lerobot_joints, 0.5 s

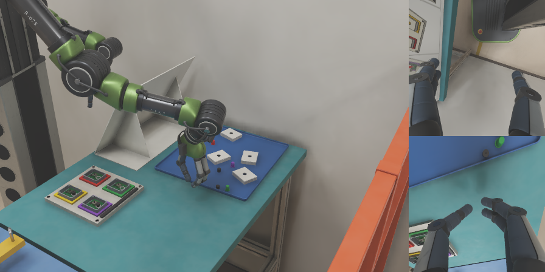R joints -6 28 51 20 -112 35, 560 -137 934, 2 -4 -100, 90 -44 3, 15, tips 0 -17 146, 12 16 146, -12 16 147. L joints -4 -49 124 0 -108 -1, 101 220 945, 12 -1 -99, -99 9 -12, 126, tips 0 75 145, 12 -74 147, -12 -74 147. Torso joints 832. Base. Camera 872 -1138 1695, -23 83 -50, 96 27 1
{"right_j1.pos": -6.5, "right_j2.pos": 28.5, "right_j3.pos": 50.6, "right_j4.pos": 19.9, "right_j5.pos": -111.8, "right_j6.pos": 35.2, "right_grip.pos": 12, "right_thumb_x.pos": 0.0, "right_thumb_y.pos": -16.7, "right_thumb_z.pos": 145.5, "right_index_x.pos": 11.5, "right_index_y.pos": 16.0, "right_index_z.pos": 146.4, "right_middle_x.pos": -11.5, "right_middle_y.pos": 15.5, "right_middle_z.pos": 146.7, "left_j1.pos": -4.4, "left_j2.pos": -49.2, "left_j3.pos": 124.2, "left_j4.pos": -0.3, "left_j5.pos": -108.0, "left_j6.pos": -0.6, "left_grip.pos": 100, "left_thumb_x.pos": 0.0, "left_thumb_y.pos": 75.2, "left_thumb_z.pos": 145.4, "left_index_x.pos": 11.5, "left_index_y.pos": -74.1, "left_index_z.pos": 146.5, "left_middle_x.pos": -11.5, "left_middle_y.pos": -74.1, "left_middle_z.pos": 146.5, "t1.pos": 831.7, "forward.pos": 0.0, "left.pos": 0.0, "turn_left.pos": 0.0}

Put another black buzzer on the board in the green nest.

{"right_j1.pos": -15.6, "right_j2.pos": 38.6, "right_j3.pos": 32.7, "right_j4.pos": -12.2, "right_j5.pos": -105.6, "right_j6.pos": -14.4, "right_grip.pos": 12, "right_thumb_x.pos": 0.0, "right_thumb_y.pos": -16.6, "right_thumb_z.pos": 145.0, "right_index_x.pos": 11.5, "right_index_y.pos": 16.1, "right_index_z.pos": 146.4, "right_middle_x.pos": -11.5, "right_middle_y.pos": 14.7, "right_middle_z.pos": 146.6, "left_j1.pos": -4.4, "left_j2.pos": -49.2, "left_j3.pos": 124.3, "left_j4.pos": -0.3, "left_j5.pos": -107.9, "left_j6.pos": -0.6, "left_grip.pos": 100, "left_thumb_x.pos": 0.0, "left_thumb_y.pos": 75.2, "left_thumb_z.pos": 145.4, "left_index_x.pos": 11.5, "left_index_y.pos": -74.1, "left_index_z.pos": 146.5, "left_middle_x.pos": -11.5, "left_middle_y.pos": -74.1, "left_middle_z.pos": 146.5, "t1.pos": 831.7, "forward.pos": 0.0, "left.pos": 0.1, "turn_left.pos": 0.0}
